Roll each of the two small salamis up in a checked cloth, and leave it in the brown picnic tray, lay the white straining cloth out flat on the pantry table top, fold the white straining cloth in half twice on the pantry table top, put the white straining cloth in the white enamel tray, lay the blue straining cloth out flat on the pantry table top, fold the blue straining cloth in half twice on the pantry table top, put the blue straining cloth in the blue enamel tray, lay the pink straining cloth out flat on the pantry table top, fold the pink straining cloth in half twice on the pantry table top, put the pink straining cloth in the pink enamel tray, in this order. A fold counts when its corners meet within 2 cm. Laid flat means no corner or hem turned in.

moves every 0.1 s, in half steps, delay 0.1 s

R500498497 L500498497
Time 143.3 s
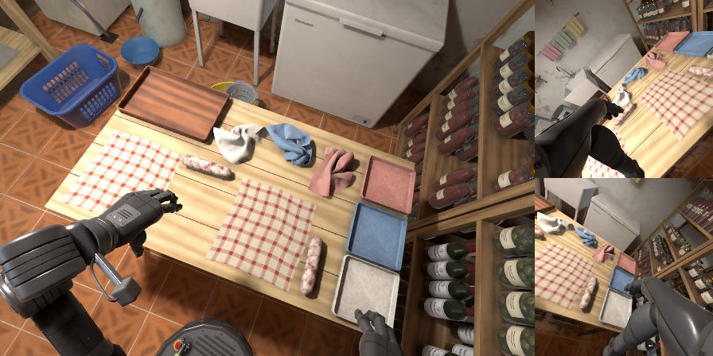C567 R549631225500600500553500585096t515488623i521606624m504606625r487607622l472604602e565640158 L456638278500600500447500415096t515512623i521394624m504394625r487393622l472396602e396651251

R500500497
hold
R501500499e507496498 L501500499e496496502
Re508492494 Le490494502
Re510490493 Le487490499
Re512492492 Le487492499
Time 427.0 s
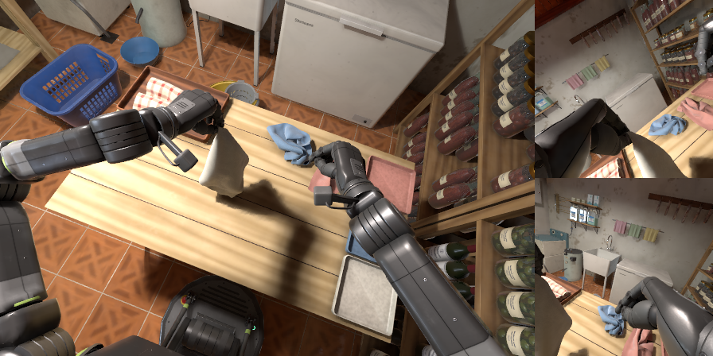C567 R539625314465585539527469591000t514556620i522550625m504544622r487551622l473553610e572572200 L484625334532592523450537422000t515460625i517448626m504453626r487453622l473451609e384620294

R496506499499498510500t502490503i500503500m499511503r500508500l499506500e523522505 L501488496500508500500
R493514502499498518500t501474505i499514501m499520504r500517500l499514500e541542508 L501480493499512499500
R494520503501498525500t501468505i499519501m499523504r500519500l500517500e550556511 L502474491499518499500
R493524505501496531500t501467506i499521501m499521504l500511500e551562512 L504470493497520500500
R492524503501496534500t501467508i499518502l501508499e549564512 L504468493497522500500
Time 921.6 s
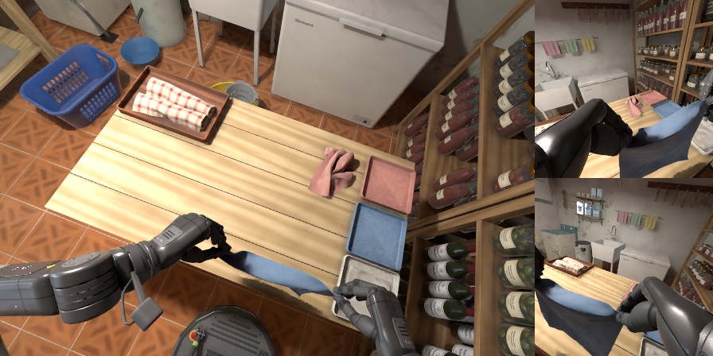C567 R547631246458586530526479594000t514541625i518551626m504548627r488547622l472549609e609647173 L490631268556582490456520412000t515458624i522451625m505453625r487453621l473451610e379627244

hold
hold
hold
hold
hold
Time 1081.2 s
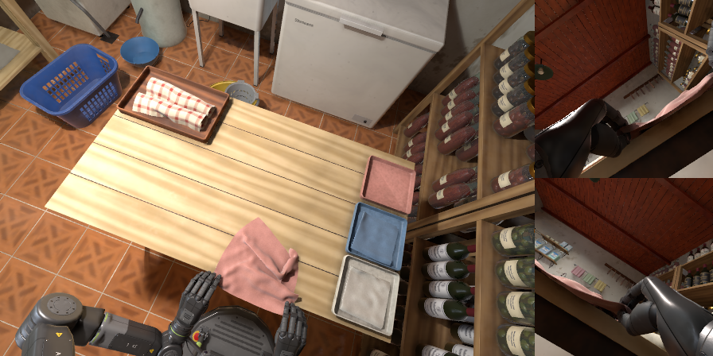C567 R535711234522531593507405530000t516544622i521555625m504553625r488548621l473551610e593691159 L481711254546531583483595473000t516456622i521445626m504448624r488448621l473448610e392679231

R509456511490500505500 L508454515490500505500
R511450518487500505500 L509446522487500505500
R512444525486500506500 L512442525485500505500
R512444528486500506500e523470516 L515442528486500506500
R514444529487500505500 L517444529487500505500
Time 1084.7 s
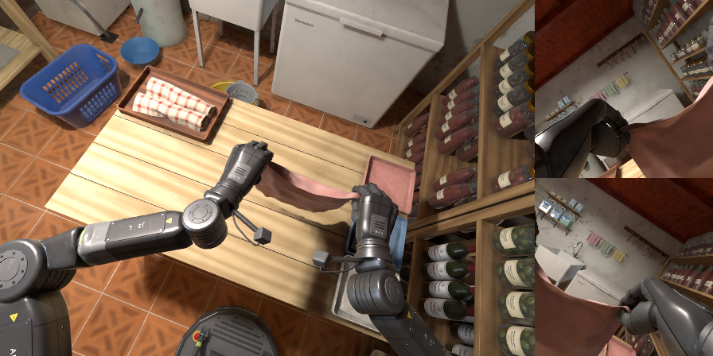C567 R565636299511576564523435572000t515544622i520555626m504552625r488547620l473550610e603640191 L512637319535576554467564431000t516456622i521445626m504448624r488448621l473448610e410627257

R500494500500500500500 L501496499
hold
hold
hold
hold
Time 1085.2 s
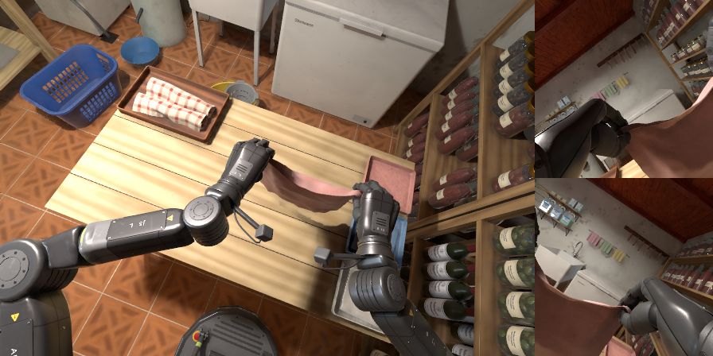C567 R565635300511576564523435573000t515544622i520555626m504552625r488547620l473550610e603639191 L513636320535576555467564431000t516456622i521445626m504448624r488448621l473448610e411626258

hold
R500498494e503494497 L497498494
hold
hold
hold
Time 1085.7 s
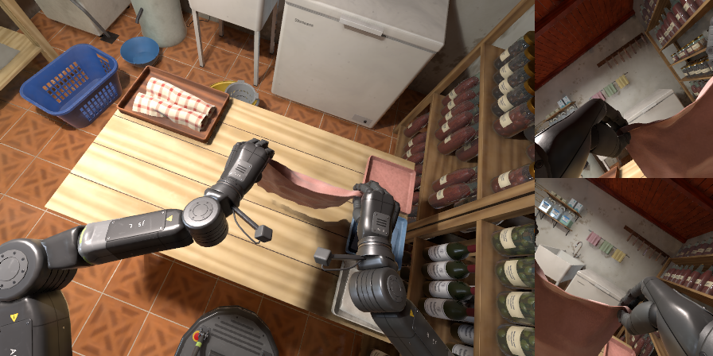C567 R566635299511576564523435572000t515545622i520555626m504552625r488547620l473550610e603638191 L512636320535576555467564431000t516456622i521445626m504448624r488448621l473448610e411626257

hold
hold
hold
hold
hold
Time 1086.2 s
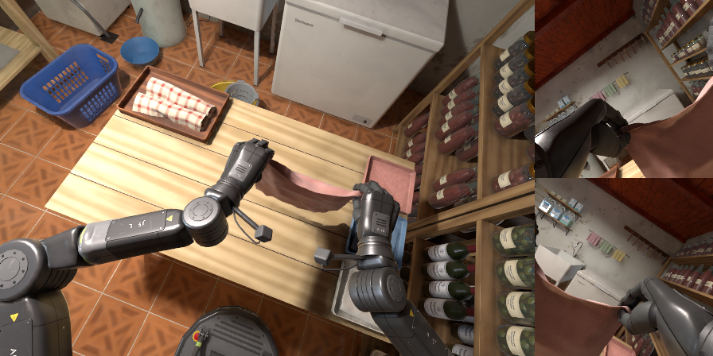C567 R566636300511576564523435573000t515545622i520555626m504552625r488547620l473550610e603638191 L513636320535576555467564431000t516456622i521445626m504448624r488448621l473448610e411626258

hold
hold
hold
hold
hold
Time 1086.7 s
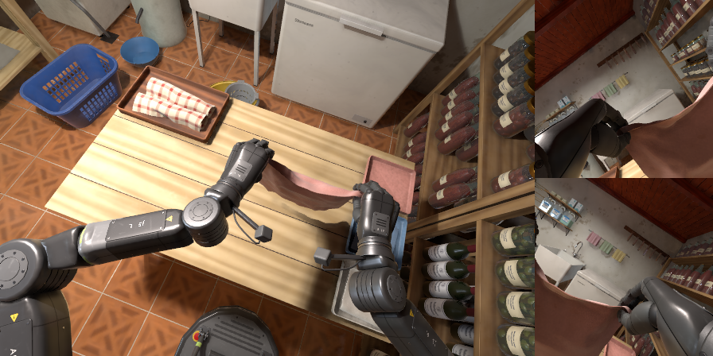C567 R566636300511576564523435573000t515545622i520555626m504552625r488547620l473550610e603638191 L513636320535576555467564431000t516456622i521445626m504448624r488448621l473448610e411626258

hold
hold
hold
hold
hold
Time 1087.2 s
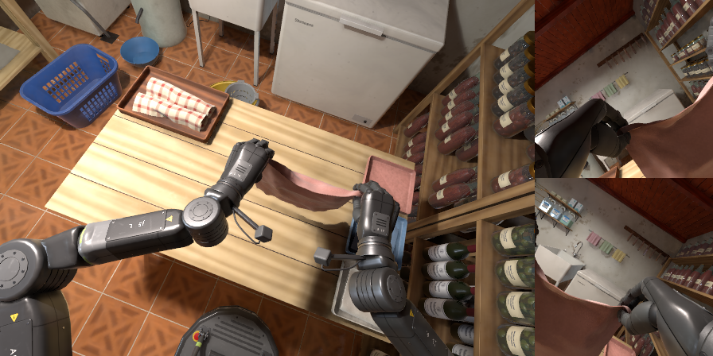C567 R566635300511576564523435573000t515545622i520555626m504552625r488547620l473550610e603638191 L513636320535576555467564431000t516456622i521445626m504448624r488448621l473448610e411626258

hold
hold
hold
hold
hold
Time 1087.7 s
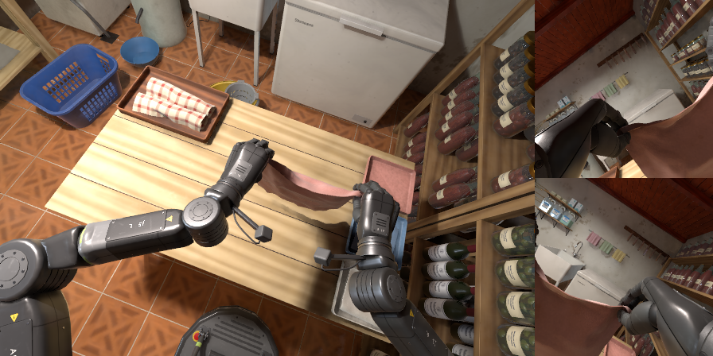C567 R566635300511576564523435573000t515545622i520555626m504552625r488547620l473550610e603638191 L513636320535576555467564431000t516456622i521445626m504448624r488448621l473448610e411626258

hold
hold
hold
hold
hold
hold
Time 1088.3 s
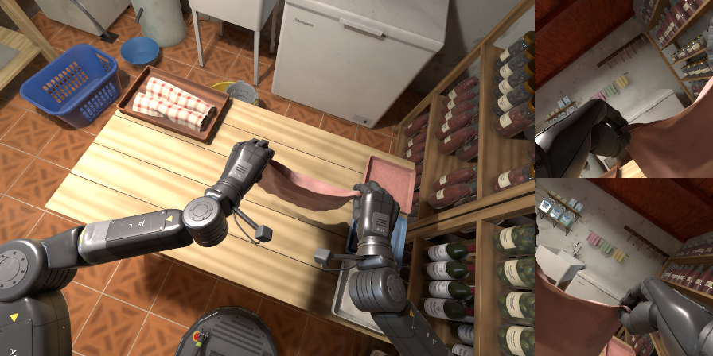C567 R566635300511576564523435573000t515545622i520555626m504552625r488547620l473550610e603638191 L513636320535576555467564431000t516456622i521445626m504448624r488448621l473448610e411626258

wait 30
R504506504 L503506506
R510516512 L505514515
R515526522 L508524527
R518530528 L510528531e519510506
R521534527 L510532531
R518536522 L508530527
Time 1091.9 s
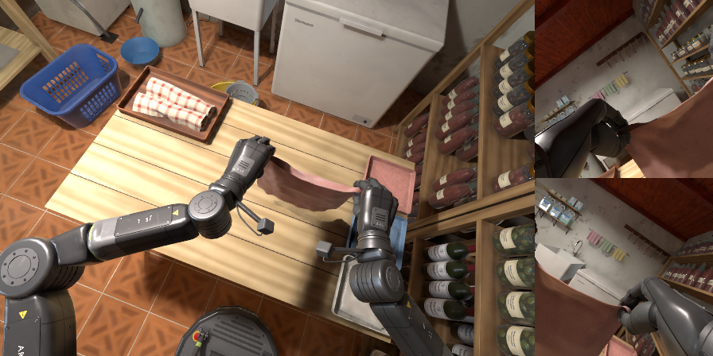C567 R568640304511576564523435573000t515545622i520555626m504552625r488547620l473550610e602641192 L514641325535576554467564431000t516456622i521445626m504448624r488448621l473448610e413628258

R507536510503500500500e497518497 L502534513503500500500
R498542496504500498500e501524490 L498542496504500498500
R494544483506500497500e504530487 L492544482507500498500
R491544475507500498500e506538481 L491544475506500497500
R487536467507500498500e508534480 L487536469506500497500
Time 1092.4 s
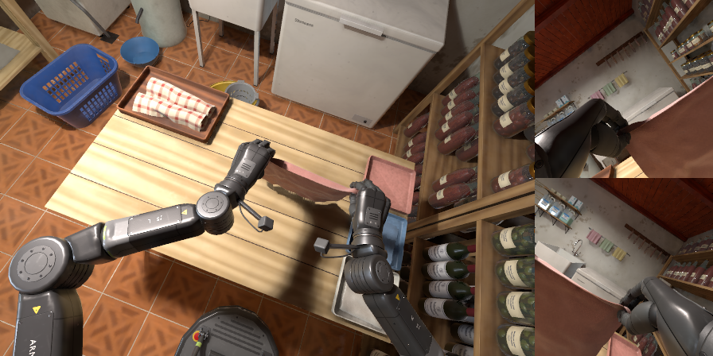C567 R570651306511574566523434571000t515545622i520555626m504552625r488547620l473550610e602647191 L515651327535575556467566433000t516456622i521445626m504448624r488448621l473448610e414634259

R486530462506500497500e509528478 L486530462506500497500
R486530460504500498500e508528477 L484530458504500498500
R486532460504500498500e508526477 L484530458504500498500
R484532458504500498500 L486530460504500498500
R486534460 L484534461
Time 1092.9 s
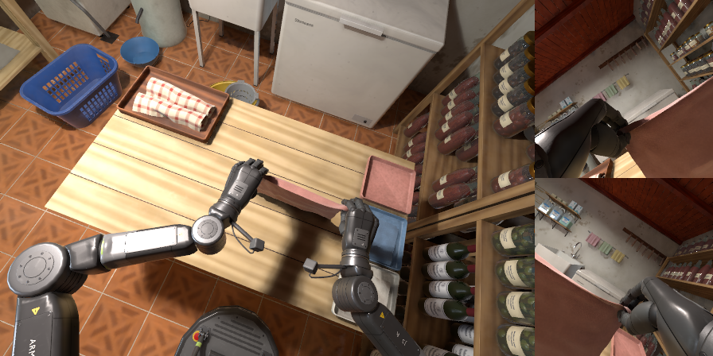C567 R567660297513571570521430568000t515545622i520555626m504552625r488547620l473550610e604655185 L511660318537571560469570436000t516456622i521445626m504448624r488448621l473448610e408642256

R486534462 L486532462
R486536465 L486536465
R486536465501500499500 L486536465503500500500
R486534465 L487536464e485518489
R486536465 L486536462
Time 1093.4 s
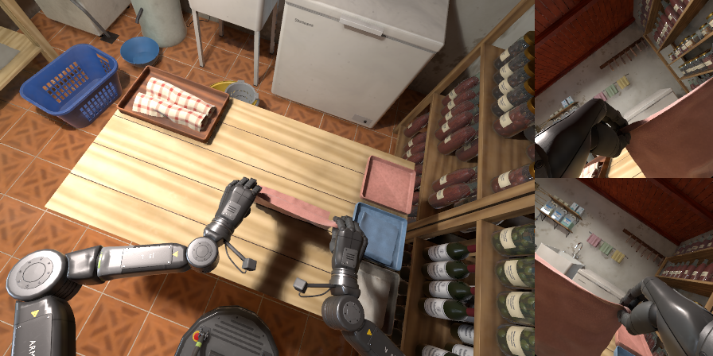C567 R563669288513570570521429567000t515545622i520555626m504552625r488547620l473550610e605661179 L508669309537570561469571437000t516456622i521445626m504448624r488448621l473448610e403649253

R486536465 L487534464
R484538464 L486536462
R486534462e502518480 L486534465
R486534462e502516480 L484536464
R484534464e499518480 L484534464
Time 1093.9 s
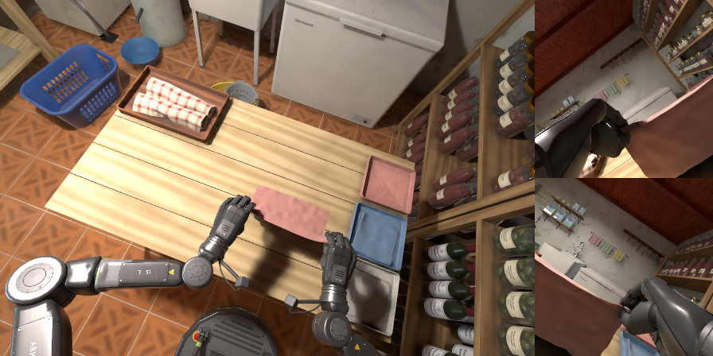C567 R560679279513570571521428567000t515545622i520555626m504552625r488547620l473550610e605667173 L504679300537570561469572437000t516456622i521445626m504448624r488448621l473448610e400654250

R484534464e499520480 L486532462
R486532462e499520480 L486534462
R486532462499500501500e499518480 L486534462497500500500
R484532461e498518479 L486532462
R484534464499500501500e496518480 L486532462
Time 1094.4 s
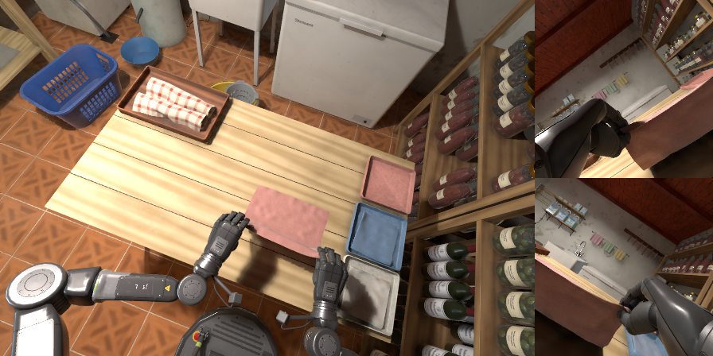C567 R556688270513570570521429567000t515545622i520555626m504552625r488547620l473550610e605672168 L500688291537570561469571437000t516456622i521445626m504448624r488448621l473448610e396659247

R484534464e495518482 L486532462499500501500
R484534464497500500500 L486532462
R486534462 L486532462499500501500
R486532462497500500500 L486532462497500500500e494512489
R486530462497500500500 L486532462496500502500
